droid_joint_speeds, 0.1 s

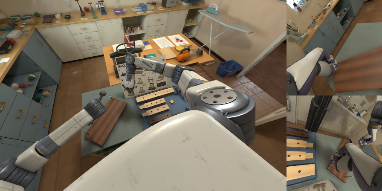R joints 50 41 -55 76 97 -96 -101, 498 -240 1034, 0 0 -100, -62 78 0, 0, tips 15 48 122, 24 50 125, 5 47 124, -10 43 56, -22 42 51. L joints 51 20 -81 107 21 -115 117, 469 65 1033, 0 0 -100, -73 -68 0, 0, tips 14 -49 121, 22 -52 126, 5 -50 125, -12 -47 120, -27 -52 109. Torso joints 910. Base. Camera 105 -44 1610, 45 -34 -82, -61 -79 0

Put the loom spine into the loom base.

[0.01, -0.01, 0.00, -0.01, 0.00, 0.00, 0.01, 1.00, 0.000, 0.000, 0.000, 0.000, 0.000, 0.000, 0.000, 0.000, 0.000, 0.000, 0.000, 0.000, 0.000, 0.000, 0.000, 0.00, 0.01, 0.00, 0.00, 0.00, 0.01, 0.00, 1.00, 0.000, 0.000, 0.000, 0.000, 0.000, 0.000, 0.000, 0.000, 0.000, 0.000, 0.000, 0.000, 0.000, 0.000, 0.000, 0.000, -0.072, -0.204, 0.29]
